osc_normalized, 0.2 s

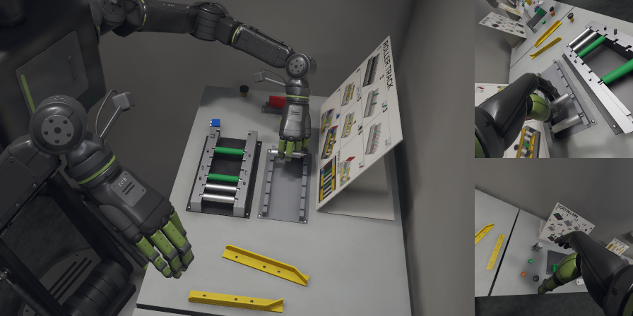R 488 -228 373, 0 0 -100, 100 0 0, 96, tips 15 -12 123, 21 106 124, 4 106 125, -13 107 122, -28 104 102. L 469 355 60, 0 0 -100, -33 94 0, 13, tips 15 -33 124, 24 -61 125, 6 -61 125, -10 -40 63, -21 -39 57. Base. Camera 807 -580 991, -33 64 -70, 88 47 1

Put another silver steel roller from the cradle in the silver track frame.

[0.000, 0.000, 0.000, 0.000, 0.000, 0.000, -1.00, 0.000, 0.000, 0.000, 0.000, 0.000, 0.000, 0.000, 0.000, 0.000, 0.000, 0.000, 0.000, 0.000, 0.000, 0.000, -0.255, -0.138, 0.075, 0.000, 0.000, 0.000, 1.00, 0.000, 0.000, 0.000, 0.000, 0.000, 0.000, 0.000, 0.000, 0.000, 0.000, 0.000, -0.008, 0.000, 0.000, 0.000, 0.000, 0.000, 0.000]
